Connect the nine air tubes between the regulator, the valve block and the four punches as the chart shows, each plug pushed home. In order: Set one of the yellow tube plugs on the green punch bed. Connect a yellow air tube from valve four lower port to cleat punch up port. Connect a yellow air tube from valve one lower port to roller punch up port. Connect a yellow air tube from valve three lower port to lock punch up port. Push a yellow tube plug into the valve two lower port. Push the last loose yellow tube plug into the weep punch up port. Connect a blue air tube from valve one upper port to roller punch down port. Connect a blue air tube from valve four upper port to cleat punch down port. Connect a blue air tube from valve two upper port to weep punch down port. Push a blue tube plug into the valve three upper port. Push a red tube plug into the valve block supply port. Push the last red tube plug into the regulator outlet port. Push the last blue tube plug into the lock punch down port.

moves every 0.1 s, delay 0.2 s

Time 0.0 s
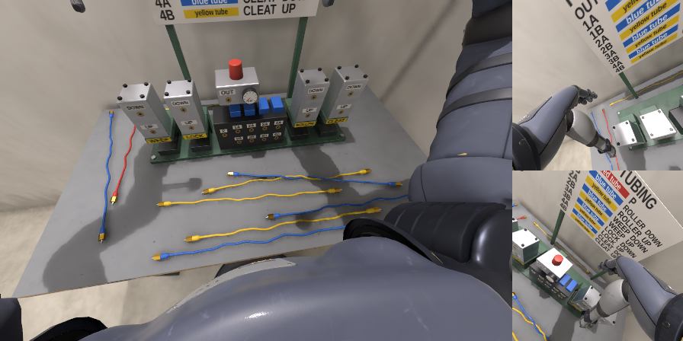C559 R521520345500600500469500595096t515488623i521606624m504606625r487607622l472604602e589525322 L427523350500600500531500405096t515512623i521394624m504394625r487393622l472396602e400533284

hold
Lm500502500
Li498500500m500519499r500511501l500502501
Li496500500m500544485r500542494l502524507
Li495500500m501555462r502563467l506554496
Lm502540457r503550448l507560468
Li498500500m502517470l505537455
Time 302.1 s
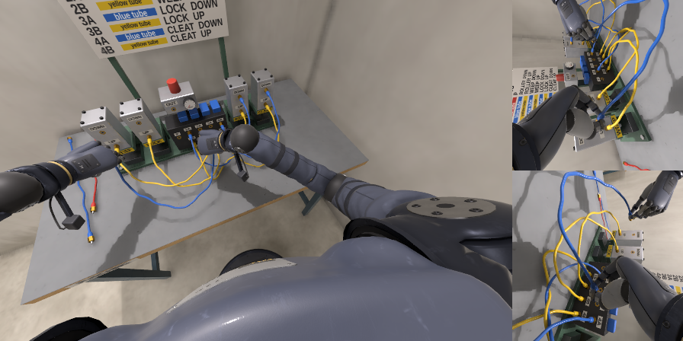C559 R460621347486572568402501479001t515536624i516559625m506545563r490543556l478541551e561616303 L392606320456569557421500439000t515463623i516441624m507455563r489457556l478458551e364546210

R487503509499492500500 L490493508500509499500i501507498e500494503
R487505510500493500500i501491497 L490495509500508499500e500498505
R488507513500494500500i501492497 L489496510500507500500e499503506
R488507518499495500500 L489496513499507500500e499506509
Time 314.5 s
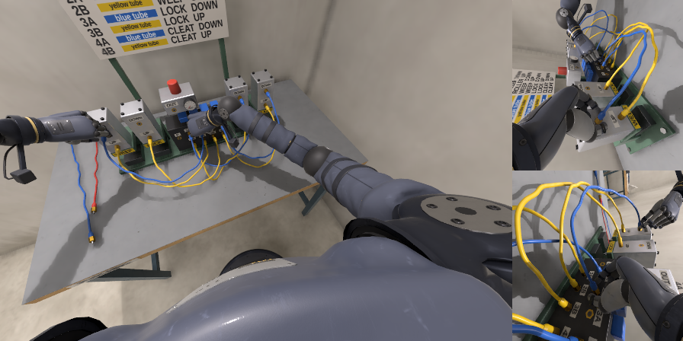C559 R445627369474578557409500459011t516528624i515566625m507542572r490541563l478540558e546603317 L378602339475580555409500459010t516471624i516435625m506457570r490460561l478460555e364543229

R503491494m500501502 L502495497r500500502
R505485489r500499501l501499501 L503492494r500500502
R507478484 L504489492r500500502
R513476481500499500500 L505486490r500500502
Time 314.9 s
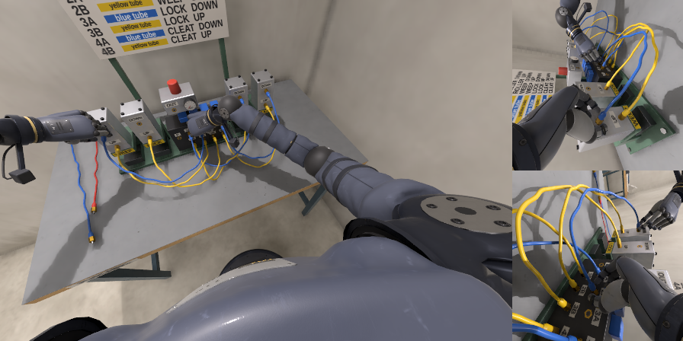C559 R445625368474578557409500459012t515528624i515566625m507543573r490541565l478540559e547603317 L379601339475580555409500459014t515474624i515433625m506457574r490460563l479461559e364543228

R519477481499498500500 L505485489
R522478482499498500500 L505486488
R523478483499497500500 L503487487501498500500
R524478483499497499500 L502489485501497501500
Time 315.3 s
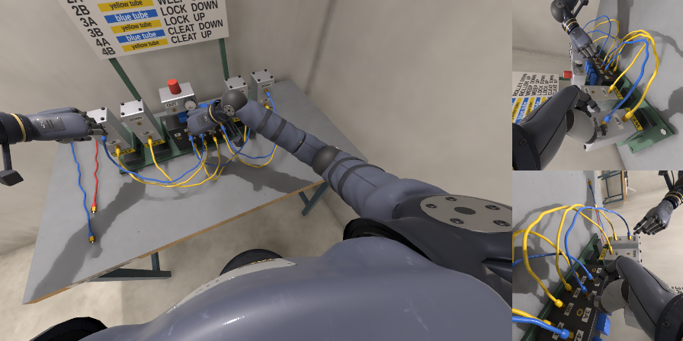C559 R450617362474578557409500458012t515528624i515566625m507544575r490540566l479539560e553602317 L380596335475580555409500459015t515474624i515433625m506457574r490460566l479461560e364542224

R525478483499497499500 L502492483501497501500
R527480485498497499500 L501494482502497501500
R529483488498497499500e521496500 L499494481502496501500
R531485489498497499500 L499494481502496501500
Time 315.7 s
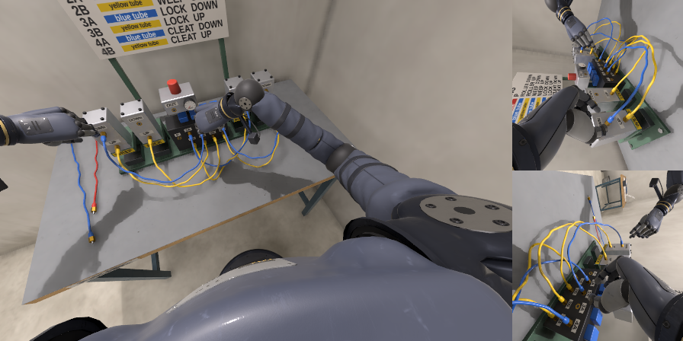C559 R461606353471578555411500454012t515528624i515566625m507544575r490540566l479539560e563600318 L381591328473579555410500455015t515474624i515433625m506457574r490460566l479461560e364543215

R532486489497498498500 L499494480502496501500
R533486489497498498500 L499494480502495501500
R535487490497498498500 L498495480502495501500
R535488491497498498500 L498495480502496502500
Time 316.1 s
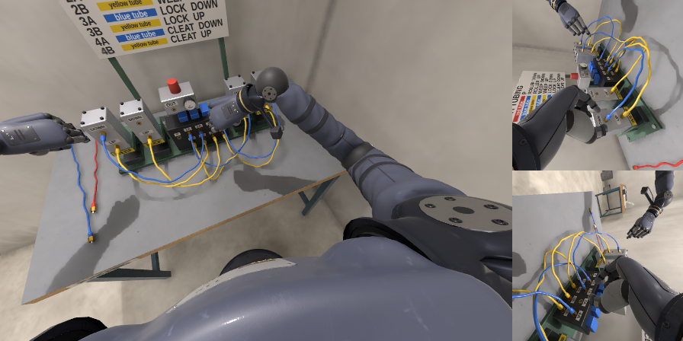C559 R475598348471580552413500450012t515528624i515566625m507544575r490540566l479539560e573598318 L381588320468576556413500450015t515474624i515433625m506457574r490460566l479461560e364546205

R533489491497498498500 L498495481502496502500
R533490491496498498500 L498495482501495501500
R533491492496498498500 L499495482501495501500
R531491492497498498500 L499495482502496501500
